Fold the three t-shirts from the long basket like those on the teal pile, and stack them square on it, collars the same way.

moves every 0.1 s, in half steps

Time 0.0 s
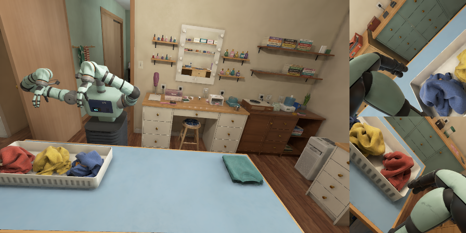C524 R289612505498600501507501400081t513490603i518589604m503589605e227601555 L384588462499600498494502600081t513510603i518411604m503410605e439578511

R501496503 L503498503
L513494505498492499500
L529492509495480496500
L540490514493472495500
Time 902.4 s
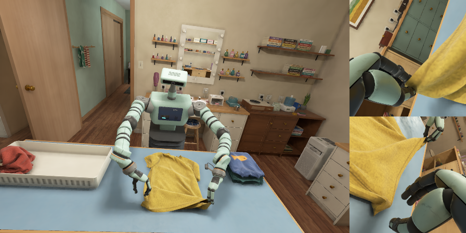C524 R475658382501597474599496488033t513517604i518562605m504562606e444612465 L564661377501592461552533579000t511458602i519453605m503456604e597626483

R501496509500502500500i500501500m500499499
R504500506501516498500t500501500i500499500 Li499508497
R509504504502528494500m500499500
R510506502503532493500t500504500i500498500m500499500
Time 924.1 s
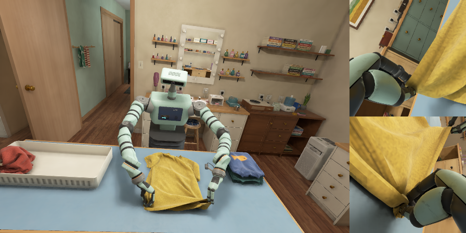C524 R482676380494590457599500486000t511540601i514550604m504542601e439623466 L564661377501592461552533579000t511458602i519453605m503457604e597626483

hold
R500490506503506499500i503481493
R500478506505514498500
R499470504506518496500t505518490i503481492
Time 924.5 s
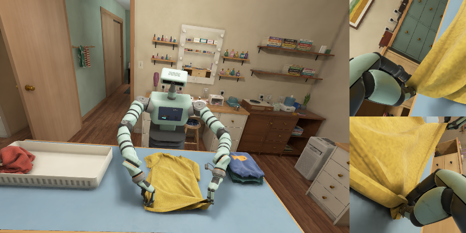C524 R482673381492591460598500479000t511539601i513549605m504542601e437622466 L564661377501592461552533579000t511458602i519453605m503457604e597626483

R499466504505520493500t505519490i503480492m500498500
R500466506505520493500i501480491
R499468508507520494500i496483492m500498500
R500468506507520494500t504517491i496483492m501497499
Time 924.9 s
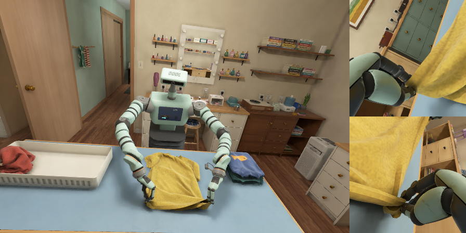C524 R482667382490593466593496464000t511542600i519547605m503541602e433617466 L564661377501592461552533579000t511458602i519453605m503457604e597626483

R499468504507520494500
R499478504506512496500e506482496
R500488504503504499500i497481491
R500494504
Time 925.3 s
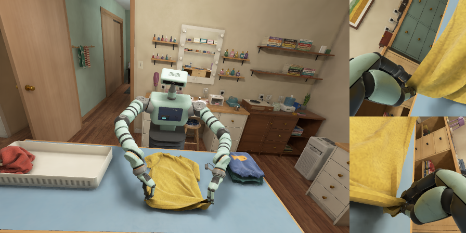C524 R482664382490595469590496457000t511542601i518547605m504542602e432613466 L564661377501592461552533579000t511458602i519453605m503457604e598626483

Rt505518490
Rt505518490m500496498
hold
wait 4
R493474517500502496500 L494476519504496501500
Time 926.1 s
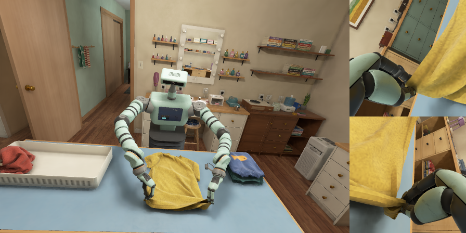C524 R482663382491595470590495457000t510542601i517547605m504542602e432612466 L564661377501592462552532579000t511458602i519453605m503457604e598626483

R486452529501506492500 L488456534507492503500
R483442532502506490500 L485446537507490503500t503494498i498509497
R481442531501504487500 L485446537509490504500t503492496i498511496m500502499
R482444529503504488500 L486450535510490506500t503489495i498513495m500503499
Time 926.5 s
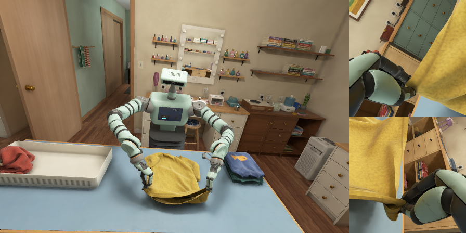C524 R479652389497595470588488453000t510542601i517547605m504542602e421606469 L561650385501595468544529585000t511458602i518454605m503457603e603621485

R484446528503506488500 L488450536509490506500t504486493i498515493m501504498
R492448531 L492452536506492502500t505484492i498516493m501504498
R496452537501502496500 L496454537504494501500t506482490i500518491m501505497e514472508
R498454538501504498500 L497454540504496501500
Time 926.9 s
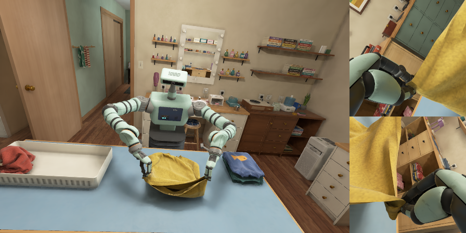C524 R477641396501596471585484450000t510542601i517547605m504542602e412600473 L560640393501596471538527588000t511457601i520457605m504458603e607615487

R498456538 L497456540504496501500t504483490i495514492
R498456538503502499500 L498458538504496501500i497515493
R497456535503502499500 L496456537504496501500
R497456535500502500500 L498456538504494501500
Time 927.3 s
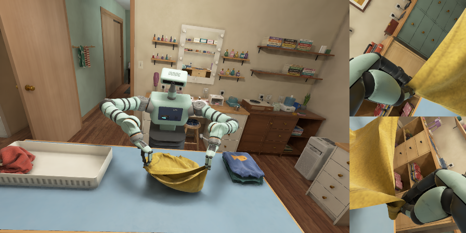C524 R477632403500596472584484448000t510542601i517547605m504542602e407593477 L559631402500596473535525590000t510457601i517456605m504457603e611610490

R498456538501504498500 L498456538504494501500i499516492
R498456538e487470516 L498454538504496501500
R497456535500502500500 L498454538504496501500t505485492i499514493m500504498
R497456535500504500500 L496454537502496501500t505484491i499515492m500505498
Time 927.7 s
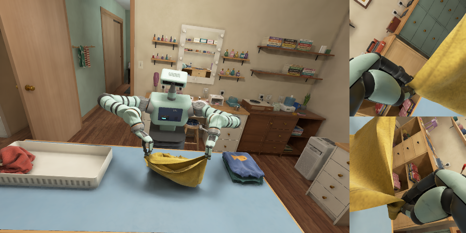C524 R476623411500596471583484446000t510542601i517547605m504542602e403587481 L559622410500597475531523592000t511456601i520457605m504457603e614604492

R498454536 L496454537502496501500t505483490
R498456538501502498500 L498456538504496501500t503490495i496509496m500503499
R497458533501502498500 L497458535504496501500t503497499i498505498m500501500
R498474521 L498474521502496501500
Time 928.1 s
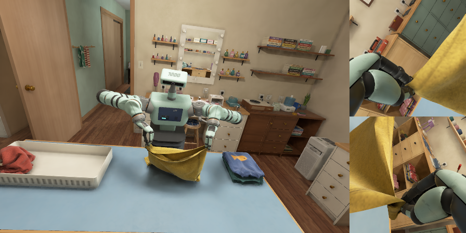C524 R476614418501596471581483445000t510542601i517547605m504542602e400582486 L558613418500597477528522593000t510457601i518457605m504457603e616598495

hold
L499498502m500501500
hold
hold
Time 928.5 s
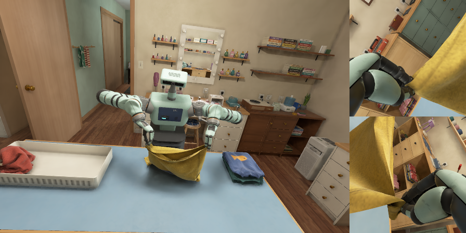C524 R476614418501596472582483445000t510542601i517547605m504542602e400581486 L558613418500597477528522594000t510457601i518457605m504457603e616597495

hold
hold
hold
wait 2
R500494506 L500494504
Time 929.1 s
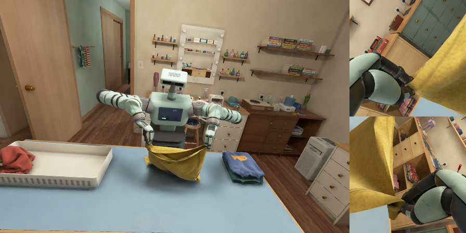C524 R476614418501596472582483445000t510542601i517547605m504542602e400581486 L558613418500597477528522594000t510457601i518457605m504457603e616597495

R498480521 L499480519
R499464534497500501500 L497466535
R498456542496502500500 L496458542
R495458543496500499500 L496458542t504495498i499507497
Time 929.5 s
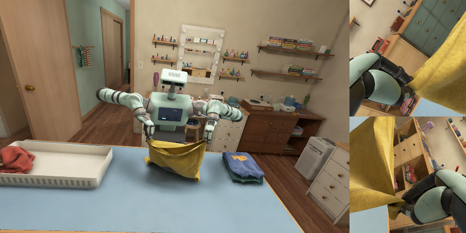C524 R476608424500595470581482444000t510542601i517547605m504542602e398579490 L558607423500597477528522593000t510457601i518457605m504457603e617593497

R494460541496500499500 L499458540498500499500t504496499i499506498
R497460540496500500500 L497460540
R499458540 L497460540
R497458540498500499500 L499460540500500500500i498506497
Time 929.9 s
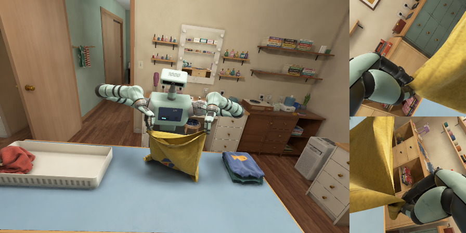C524 R475600433501594467581480445000t510542601i517547605m504542602e395575495 L557599432501597476528523593000t510457602i519457605m504457604e619588501

R497460540496500499500 L499458540
R497460540496500500500 L497458540497500501500
R499458540 L497460540
R499458540498500499500e494482519 L497460540
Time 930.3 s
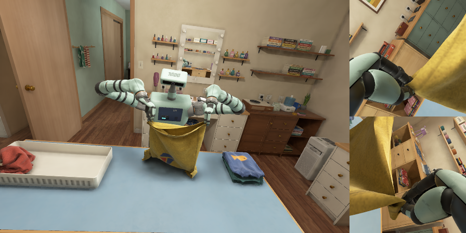C524 R474591441501593464581478446000t510542601i517547605m504542602e393573499 L557590441500597474527525593000t510456601i518456605m504457604e620583505

R497460540496500499500 L497460540
R496458542496500500500 L496460542
R496458542496500500500 L496460542498500499500
R497460540496500500500 L498458542
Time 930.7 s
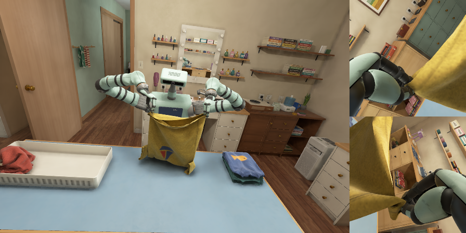C524 R473582450501592461581476447000t510542601i517547605m504542602e391569504 L556582449500596473527526593000t510456601i518456605m504457604e620577509

R496460542494500500500 L497458544498500499500
R497458544494500500500 L495458543
R497458544496500500500 L495458543498502499500
R495458543496500500500 L497460544
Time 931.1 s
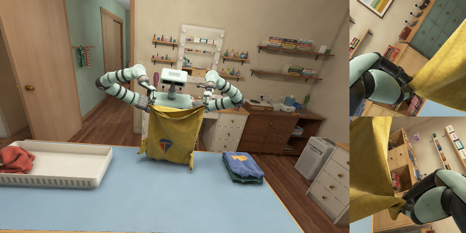C524 R473574459501590457581474448000t510542601i517547605m504542602e390567508 L555573459501596472528527592000t510456601i518456605m504457604e620572513

R498458542494500498500 L497460544498500499500
R498458542494500500500 L495460543
R497460544494500500500 L495460543497500501500
R495460543494500500500 L497458544
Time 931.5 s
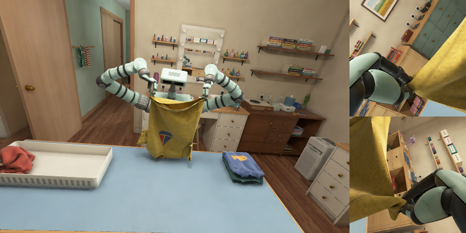C524 R472565468502588452581471449000t510542601i517547605m504542602e390565512 L554564468500595470528529592000t510456601i518456605m504457604e619566517

R497458544496500500500 L497458544498500499500
R499460545496500500500 L497458544498500499500
R497466544496500500500 L497464546
R497470546496500499500 L495470550498500499500
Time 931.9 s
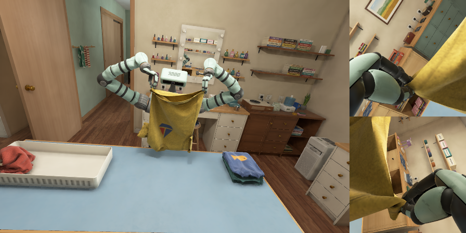C524 R471557477502586449581469450000t510542601i517547605m504542602e390562515 L554556478501595469528530591000t510456601i518456605m504457604e617561521

R498472549496500499500 L497472550
R497472550 L497472550
R495472550497500501500e506492500 L497472550
R497474546 L496474548498500499500
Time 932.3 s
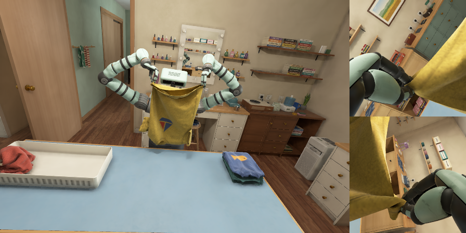C524 R471552488502585447581467451000t510542601i517547605m504542602e391560517 L553550488501595468528531591000t510456601i518456605m504457604e616557526

R498484527 L497482529
hold
hold
hold
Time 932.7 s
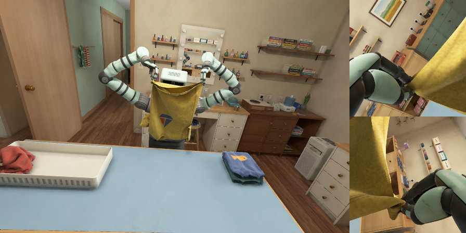C524 R470550491502585447581467451000t510542601i517547605m504542602e391559517 L553548492501594467528531591000t510456601i518456605m504457604e616555528

R501496503
R500496504498500499500
hold
hold
